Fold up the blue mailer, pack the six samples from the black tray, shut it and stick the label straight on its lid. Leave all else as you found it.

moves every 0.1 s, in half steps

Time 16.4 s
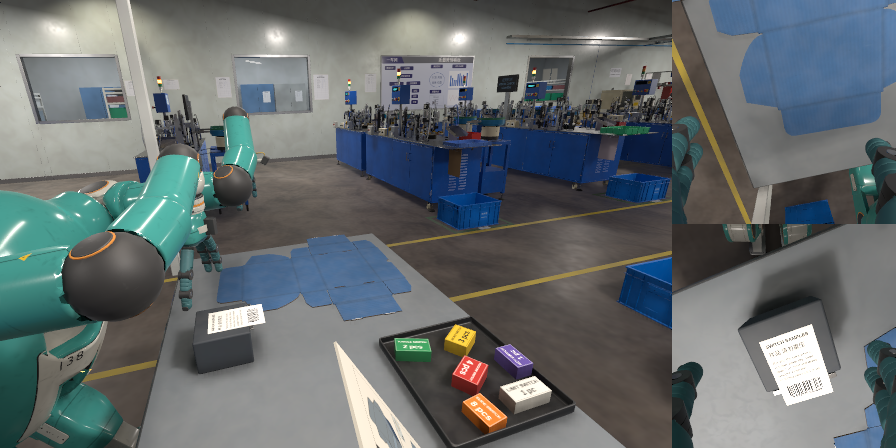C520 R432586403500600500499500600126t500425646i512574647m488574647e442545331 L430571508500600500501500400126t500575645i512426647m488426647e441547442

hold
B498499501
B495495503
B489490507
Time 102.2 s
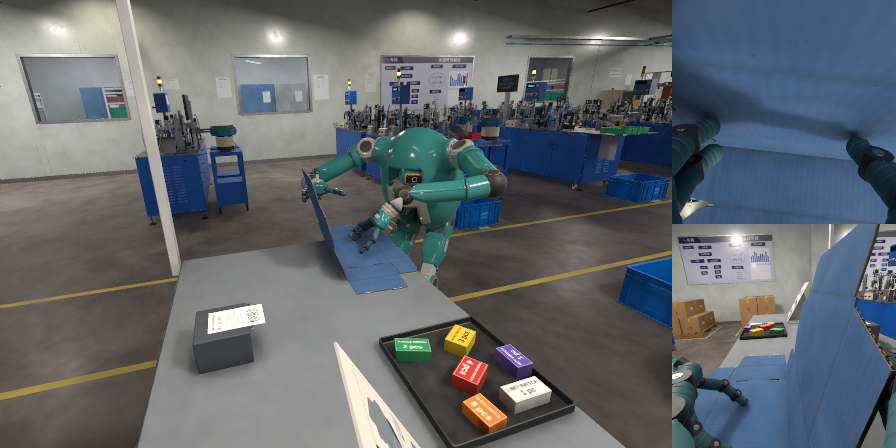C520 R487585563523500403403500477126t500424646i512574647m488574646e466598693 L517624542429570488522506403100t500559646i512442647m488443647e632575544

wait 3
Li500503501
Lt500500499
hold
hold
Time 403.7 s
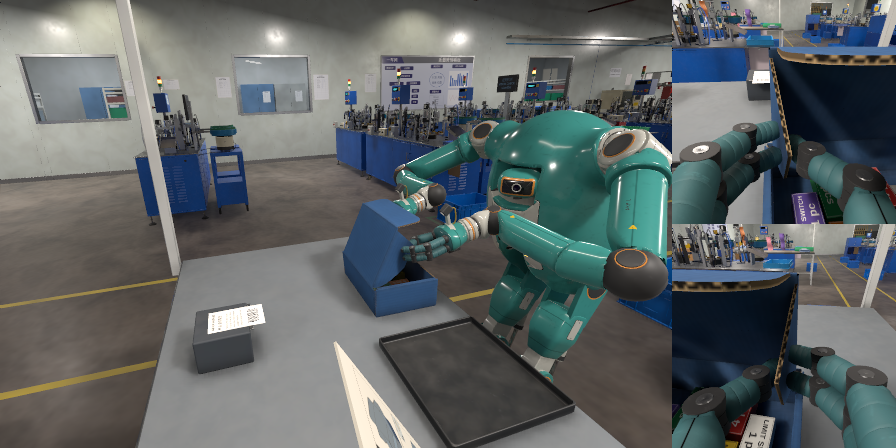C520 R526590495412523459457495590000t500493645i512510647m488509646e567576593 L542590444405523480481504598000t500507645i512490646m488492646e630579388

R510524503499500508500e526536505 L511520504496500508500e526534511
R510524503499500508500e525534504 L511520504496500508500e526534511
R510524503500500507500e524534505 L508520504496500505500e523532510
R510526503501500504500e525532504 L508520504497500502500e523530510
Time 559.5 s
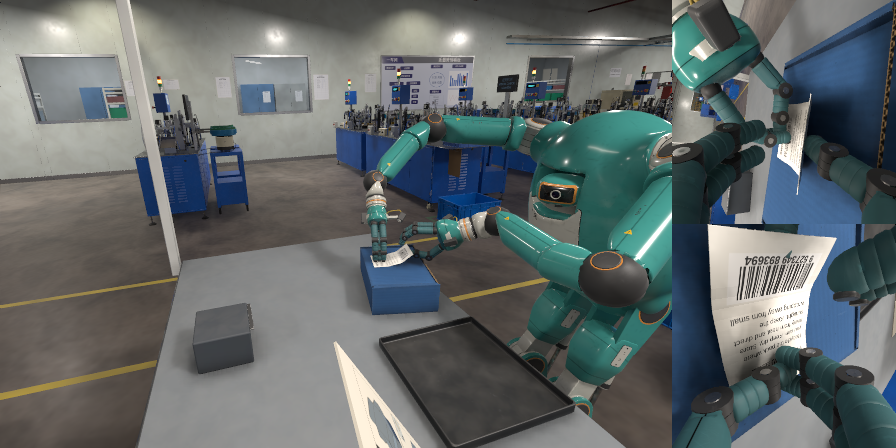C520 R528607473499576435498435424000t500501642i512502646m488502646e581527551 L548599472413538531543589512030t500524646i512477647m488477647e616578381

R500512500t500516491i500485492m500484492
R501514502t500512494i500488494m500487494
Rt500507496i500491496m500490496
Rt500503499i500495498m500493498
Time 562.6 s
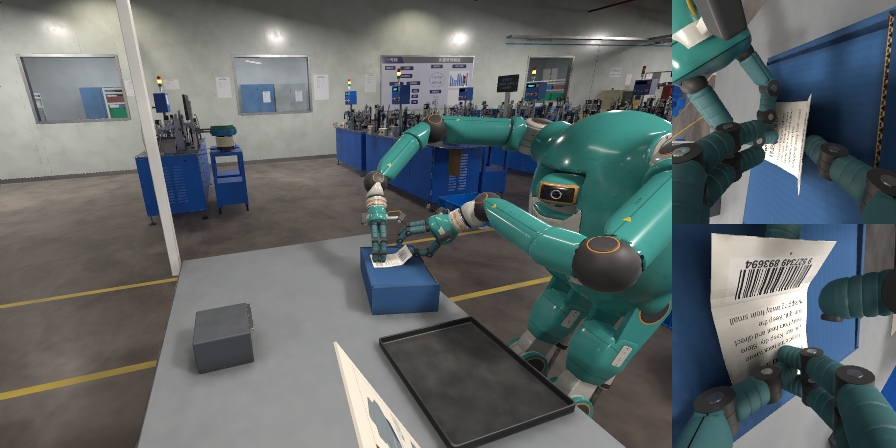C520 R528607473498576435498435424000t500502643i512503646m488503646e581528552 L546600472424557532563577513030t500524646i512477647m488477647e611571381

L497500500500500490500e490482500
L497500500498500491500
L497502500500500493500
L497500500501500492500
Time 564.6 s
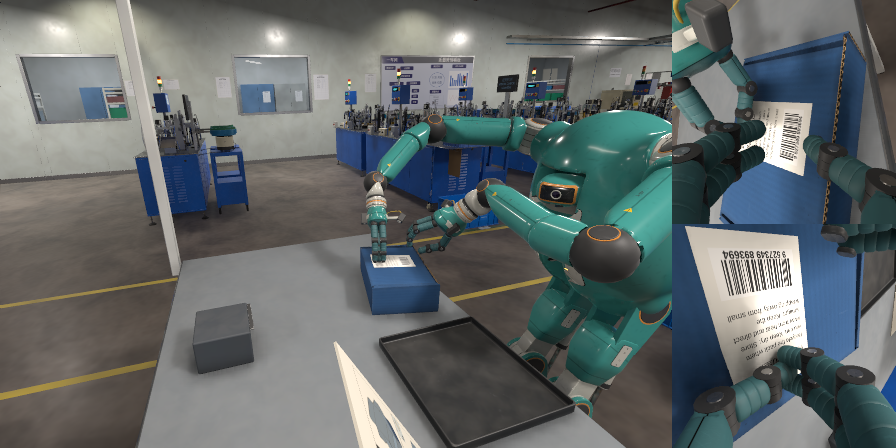C520 R528607473498576435498435424000t500502643i512503646m488503646e581528552 L554598472434568532575565513029t500524646i512477647m488477647e609566381

L503498500
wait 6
L497502500
hold
L497502500
hold
hold
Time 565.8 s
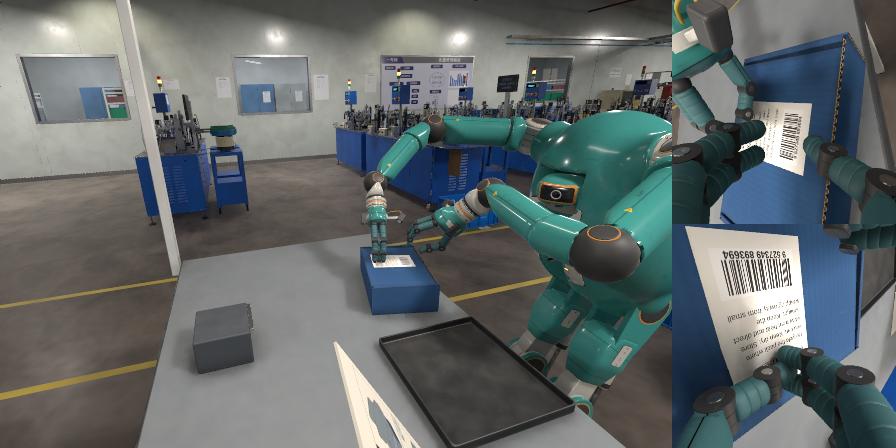C520 R528607473498576435498435424000t500502643i512503646m488503646e581528552 L554598472434568532575565513029t500524646i512477647m488477647e609566381

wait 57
R503508500 L502492493500500503500
R503502500 L508482487498502504500e504484485
R503496500 L512470476498502507500e506476475
R504488499 L515464466496502508500t500503500i500497500m500497500e512474469
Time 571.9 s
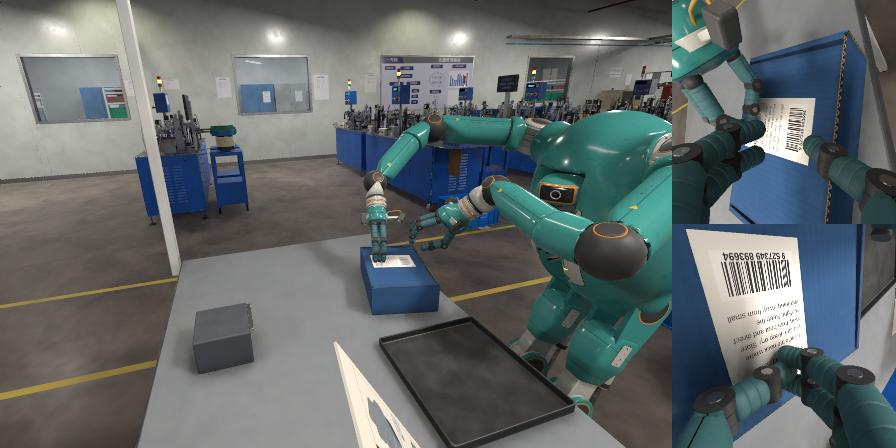C520 R528607473499576435498435424000t500502643i512503646m488503646e581527552 L556594469433567532573568512029t500524646i512477647m488477647e610563378

R507484500t500493502i500501500m500501500 L516466461496502511500e520476463
R511484502 L511472457494502512500i500497500m500497500
R517492502 L507478452494502512500t500506500i500494500m500494500
R521498502t500498501i500499499m500499499 L502482449494504512500t500503500i500497500m500497500
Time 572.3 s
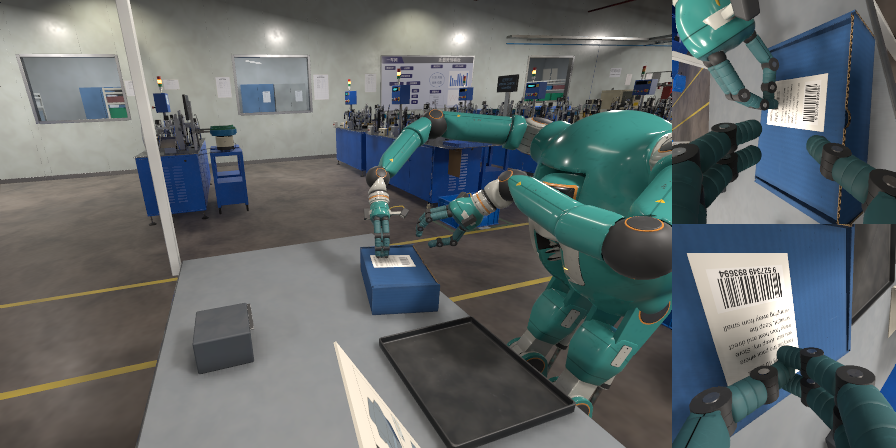C520 R531604473499576435498435424000t500500643i512503646m488503646e582523553 L558587460428562531567574508037t500528646i512474647m488474647e615559369

R521498502t500500501i500497499m500497499 L499482446494504512500t500509500i500491500m500491500
R521500502t500501500m500497498 L495484444494502512500t500503500i500497500m500497500
R521506502m500497499 L494486442494502512500t500510500i500490500m500490500
R518508501t500498501i500499499m500499499 L494488442494504512500t500503500i500497500m500497500
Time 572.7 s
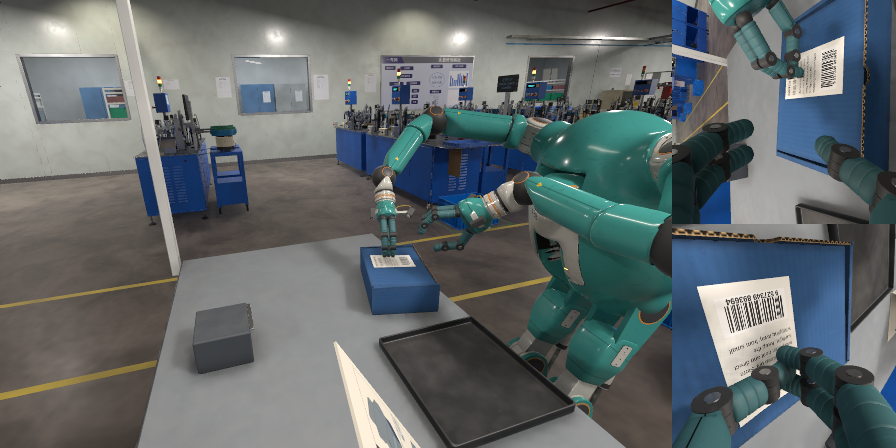C520 R535604473499576436498436424000t500501643i512502646m488502646e582521556 L558583448423556530560580503050t500534646i512467647m488467647e624554359

R514510499 L494488442494504512500t500510500i500489500m500490500e548470457
R510512500t500499501i500498499m500498499 L494490445496502511500t500503500i500497500m500497500e549470461
R506514501t500501500i500497498m500497498 L495494446496502511500t500510500i500489500m500489500e549474466
R500510500i500496498m500496498 L495494446497502510500t500503500i500497500m500496500e549476469
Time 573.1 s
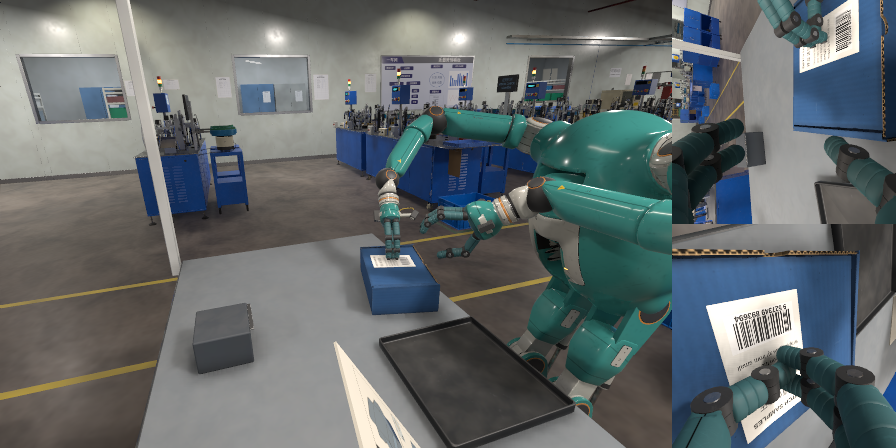C520 R537605473499576435498435424000t500501643i512502646m488503646e583521556 L556581436419550529552585498065t500542646i512459647m488460647e635548351

R500516500i500497498 L495498444496502508500t500511500i500489500m500489500
R500510500i500496498 L494494442496502508500t500504499i500496499m500496499
R500508500t500510495i500489495m500488495 L493490443496502508500t500511499i500489499m500489499
R500512500t500506498i500492497m500491497 L494496445496502508500t500504500i500496500m500496500
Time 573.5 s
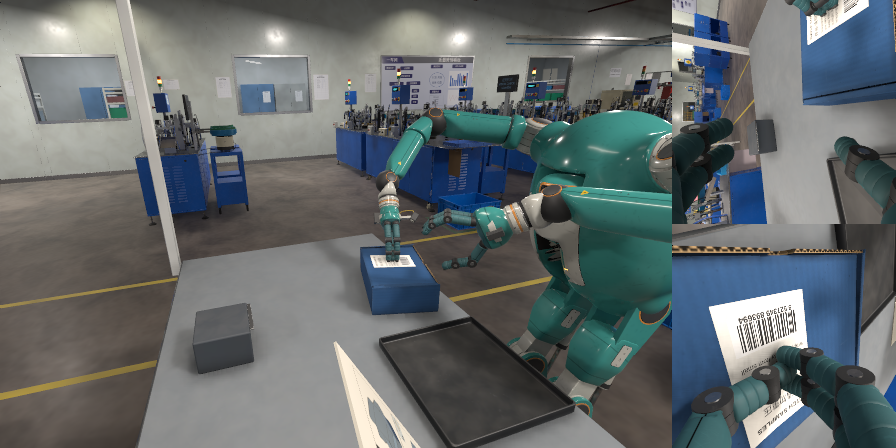C520 R537607473499576435498435424000t500501642i512502646m488503646e582523556 L555579424416546529547588495083t500551646i512451647m488451646e645542345

R500514500t500502500i500496499m500495499 L491496444496502508500t500511500i500489500m500489500
R500516500t500500501i500497499m500496499 L490496443498502507500t500501500i500498500m500498500
R500516500 L487498442498502507500t500508500i500491500m500492500
L487498442496502508500t500502500i500498500m500498500
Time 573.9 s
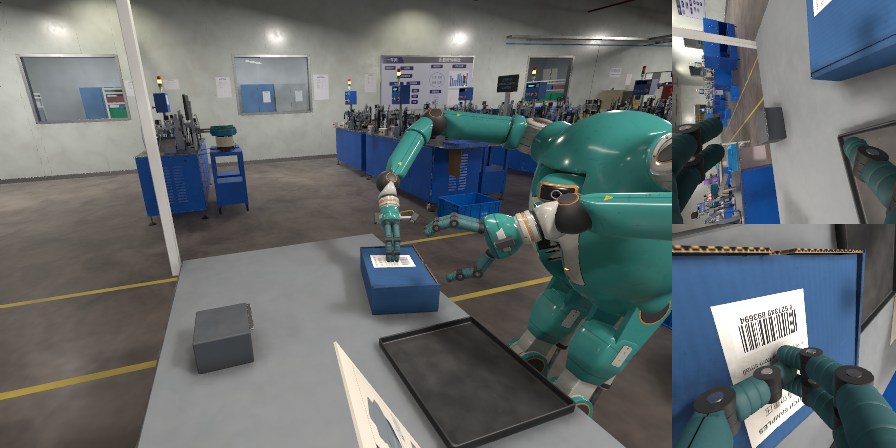C520 R537607474498576435498435424000t500502643i512503647m488503646e582523557 L553578411414542529542590492097t500557646i512443647m488443647e654537342

L489498441496502508500t500510500i500490500m500490500
L490498443496502508500t500505500i500498500m500498500
Ri500496498 L490500453498500507500t500510500i500491500m500491500
L492500469498500504500t500508500i500490499m500490500
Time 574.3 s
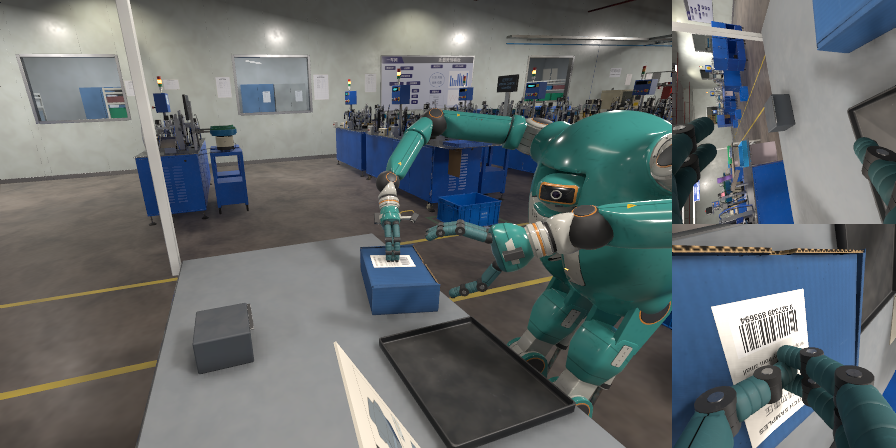C520 R537607474498576435498435424000t500502643i512503647m488503646e582523557 L552578400412538529537592489113t500567646i512436647m488436647e661534341

L494500485
Lt500505500i500495500m500494500
Li500498500m500498500
hold
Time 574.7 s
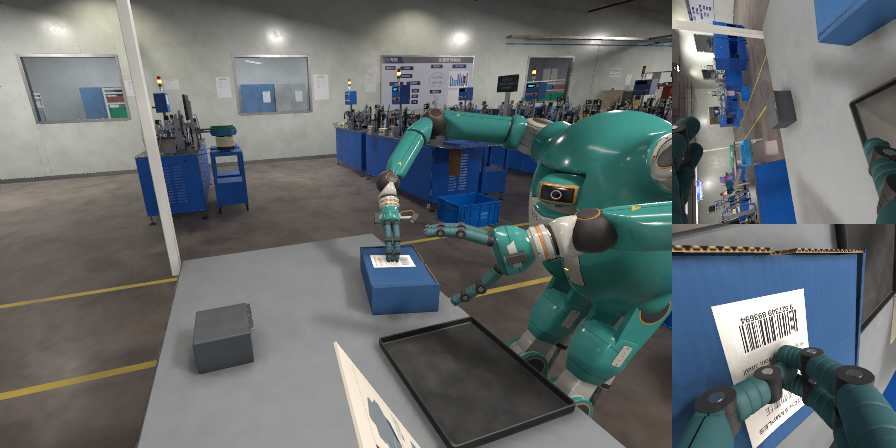C520 R537607474498576435498435424000t500502643i512503647m488504646e582523557 L551578398412538529536593488126t500575646i512426646m488426647e661534341

hold
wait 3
L494500499
hold
hold
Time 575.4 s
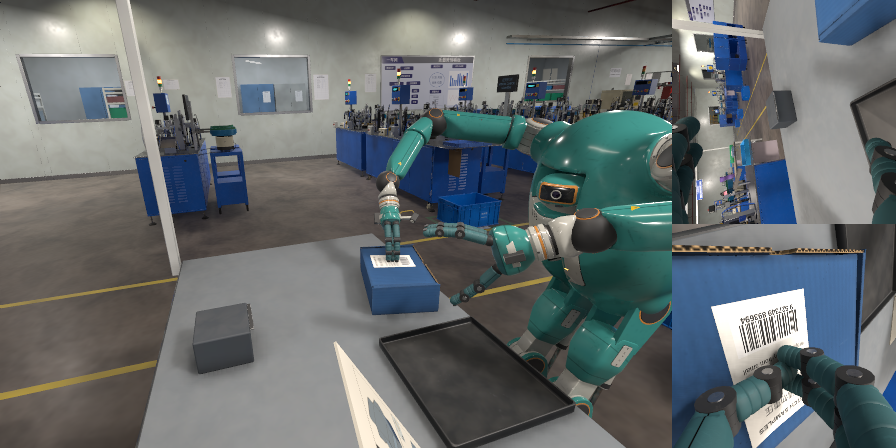C520 R537607474498576435498435424000t500502643i512503647m488504646e582523557 L551578398412538529536593488126t500575646i512426646m488426647e661534341

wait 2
R500510497
R500504497
R502498499
R504490499
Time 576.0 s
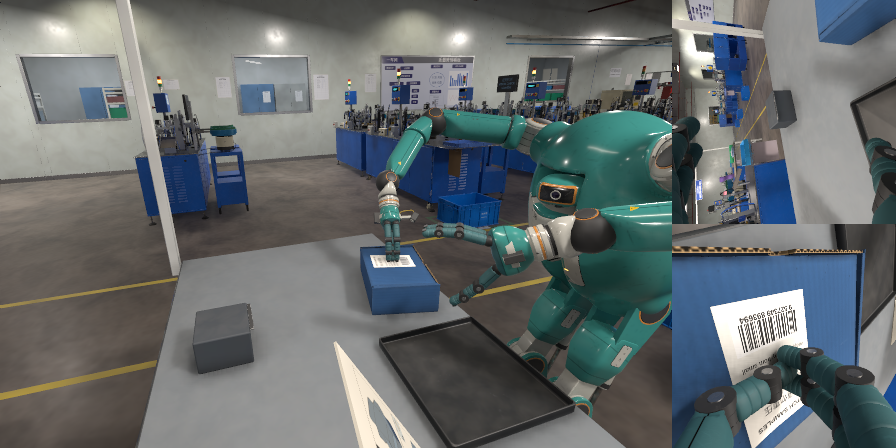C520 R538607473499576435498435424000t500502643i512503647m488503647e582522557 L550578398412538529536593488126t500575646i512426646m488426647e661534341

R507484500t500493502i500501500m500501500
R513484500
R518492501
R521496502t500495502
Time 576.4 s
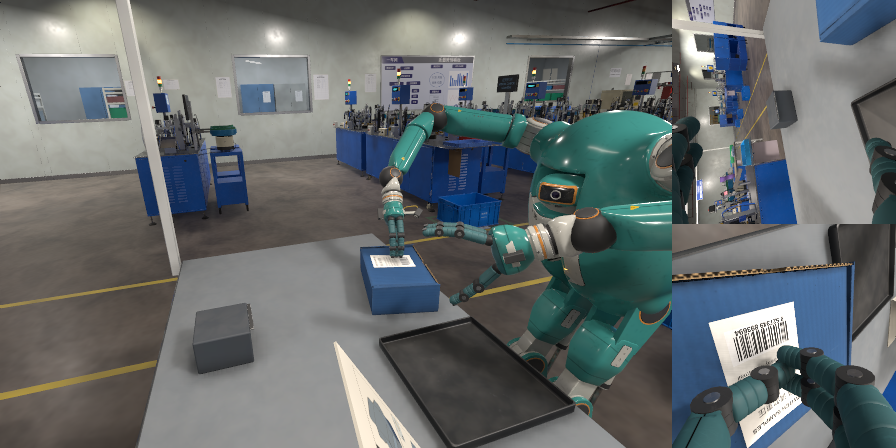C520 R541604474499576436498435424000t500500643i512503646m488503647e583519558 L551577398412538529536593488126t500575646i512426646m488426647e661534341

R521500502t500497501i500499499m500499499
R521502502t500498501
R521506502t500499501i500498499m500498499
R520508500t500501500i500497498m500497498
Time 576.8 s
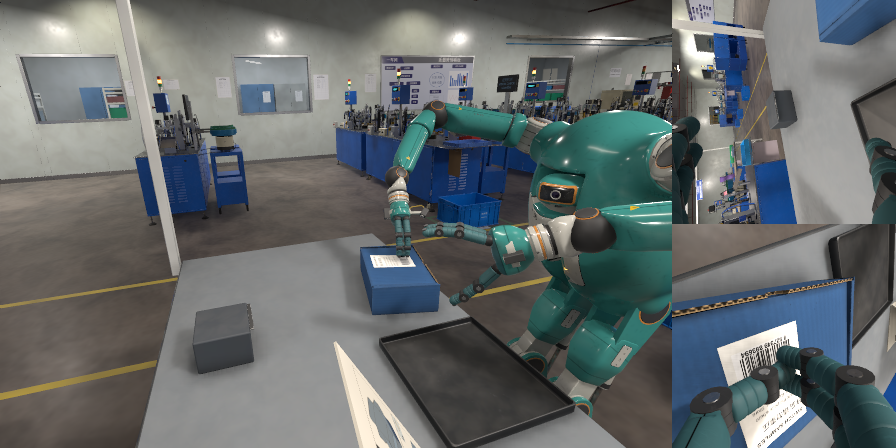C520 R545604474499576435498435424000t500500643i512502646m488503646e584517559 L551577398412538529536593488126t500575646i512426646m488426647e661534341

R514510499
R508512501i500497499m500497499
R504512502i500496498m500496498
R503512500t500501499
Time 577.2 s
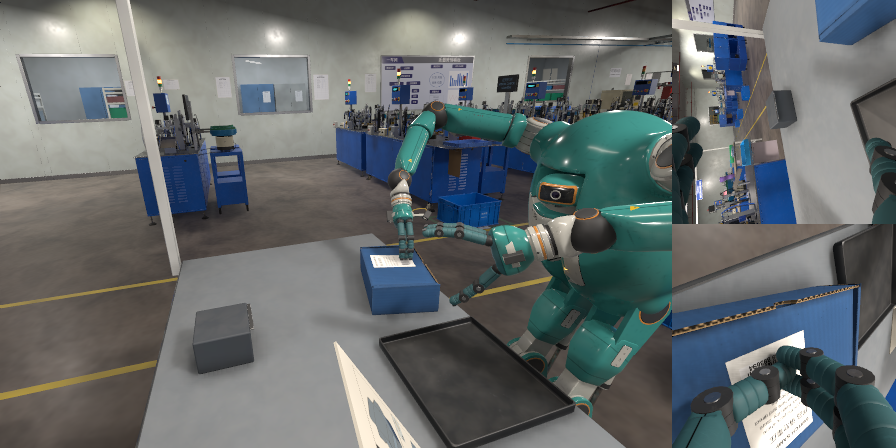C520 R547607474499576435498435424000t500501643i512502646m488502646e584517560 L550578398412538529536593488126t500575646i512426646m488426647e661534341

R502510499t500501500i500497498
R499510498t500502499i500496498m500496498
R499508498t500504498i500494497m500494497
R500510500t500509496i500490496m500489496
R500514500t500505499i500494498m500493498
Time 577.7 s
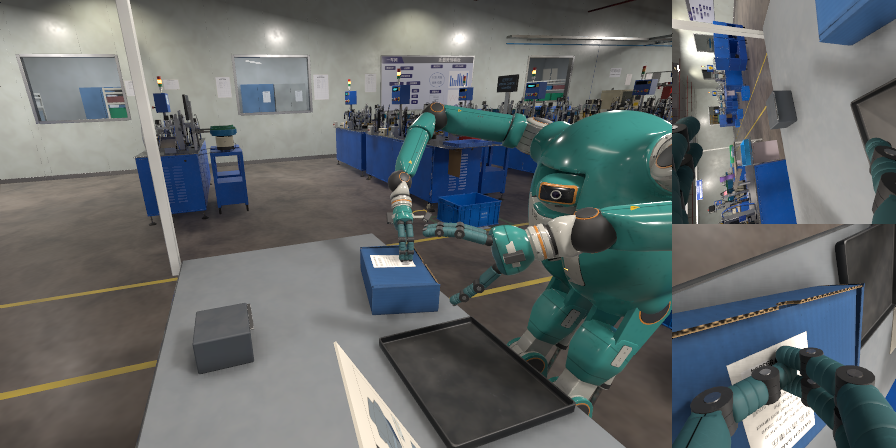C520 R547608474498576435498435424000t500501642i512502646m488502646e584519560 L551577398412538529536593488126t500575646i512426646m488426647e661534341

R500516500t500501501i500497499m500495499
hold
hold
hold
hold
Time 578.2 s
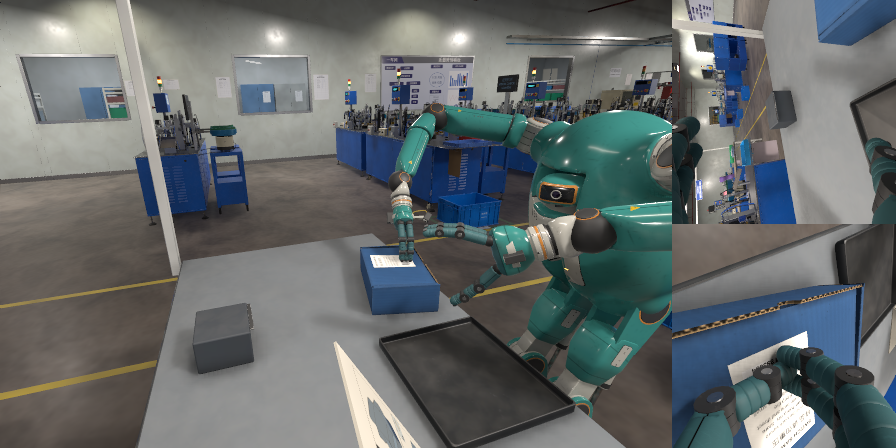C520 R547608474498576435498435424000t500501643i512503646m488503646e584519560 L551578398412538529536593488126t500575646i512426646m488426647e661534341

hold
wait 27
R502504499
R502492499
R500470500t500497501i500499499m500498499
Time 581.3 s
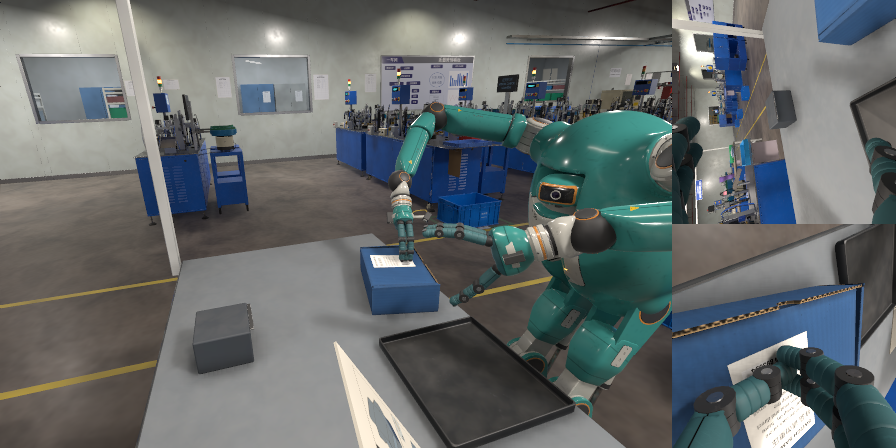C520 R547607474499576435498435424000t500501643i512503646m488503647e584518560 L550578398412538529536593488126t500575646i512426646m488426647e661534341

R499450506t500494501i500501499m500501499
R499446516t500484502i500512500m500512500
R499450526t500491502i500504500m500504500
R497454532t500484503i500512501m500512501
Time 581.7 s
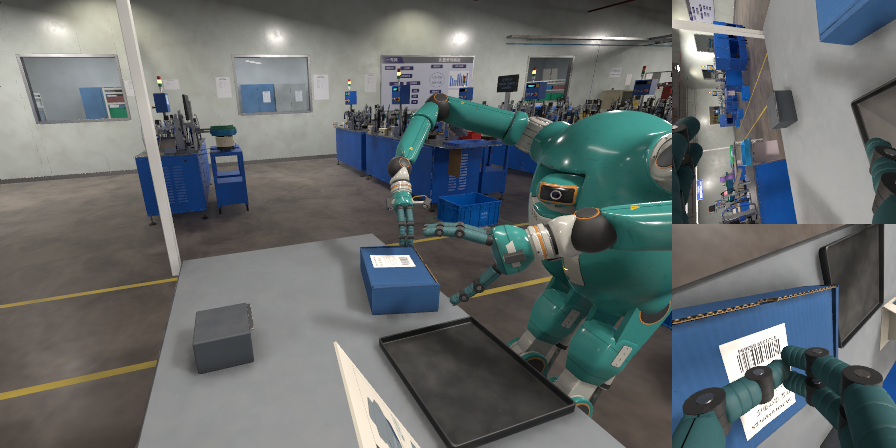C520 R547596477498576435498435424000t500492644i512508646m488508646e587510563 L551577398412538529536593488126t500575646i512426646m488426647e661534341

R497456537t500494501i500504500m500504500
R496460538t500488500i500512500m500512500
R497462537t500496500i500504500m500504500
R499466538t500490500i500511500m500511500
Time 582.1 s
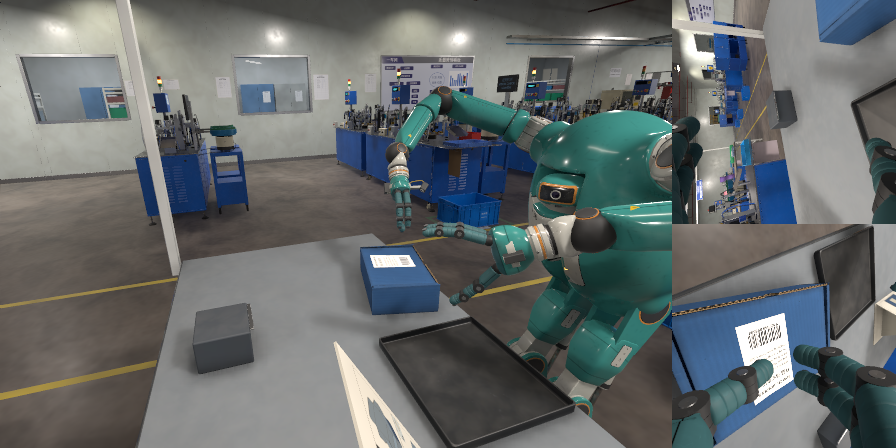C520 R546587485499576435498435424018t500482645i512517646m488517647e592505570 L551577398412538529536593488126t500575646i512426646m488426647e661534341

R497466540t500496500i500504500m500504500
R497466542t500489500i500512500m500512500
R498466544t500496500i500504500m500504500
R500470547t500489500i500511500m500511500
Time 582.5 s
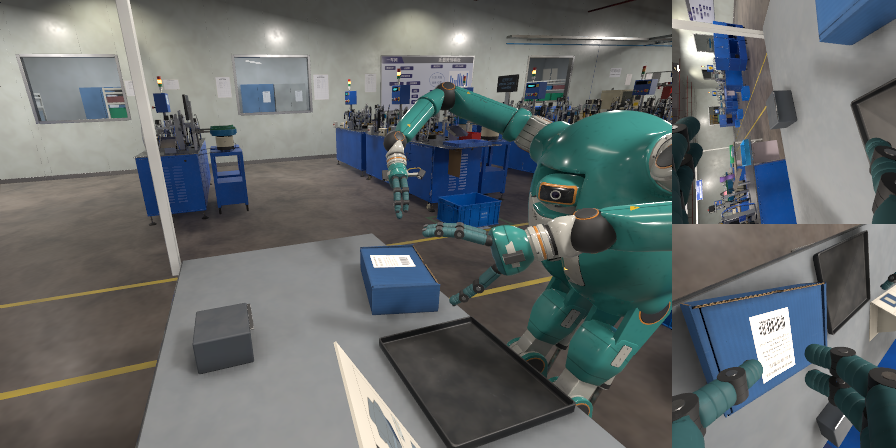C520 R546579494499576435498435424035t500473645i512526646m488526647e597502576 L550578398412538529536593488126t500575646i512426646m488426647e661534341

R499470548t500496500i500504500m500504500
R498472551t500489500i500511500m500511500
R499474553t500497500i500504500m500504500
R498474554t500490500i500511500m500511500
